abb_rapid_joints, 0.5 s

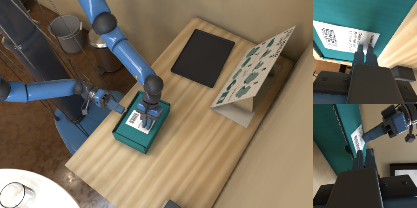R joints -51 -20 85 83 54 -156, 412 -86 913, 98 -5 -17, 17 -1 99, 8. L joints -26 29 54 -159 75 -70, 546 -98 897, -1 -38 -93, 100 -4 0, 10. Torso joints 809. Base. Camera 814 -454 1912, -24 41 -88, 90 44 -4
T_ROB_R: MoveAbsJ [-51.3,-20.2,84.9,83.2,53.6,-155.7], vmax, fine, tool0;
T_ROB_R: g_MoveTo 8.4;
T_ROB_L: MoveAbsJ [-26.1,29.4,54.4,-159.2,75.2,-70.1], vmax, fine, tool0;
T_ROB_L: g_MoveTo 9.5;
Set_torso [808.8];
Set_base [0.0,0.0,0.0];

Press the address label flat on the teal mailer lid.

T_ROB_R: MoveAbsJ [-54.9,-21.9,87.5,84.2,56.9,-156.4], vmax, fine, tool0;
T_ROB_R: g_MoveTo 35.4;
T_ROB_L: MoveAbsJ [-26.4,28.3,57.0,-159.6,76.9,-69.0], vmax, fine, tool0;
T_ROB_L: g_MoveTo 9.8;
Set_base [-0.2,0.0,0.0];
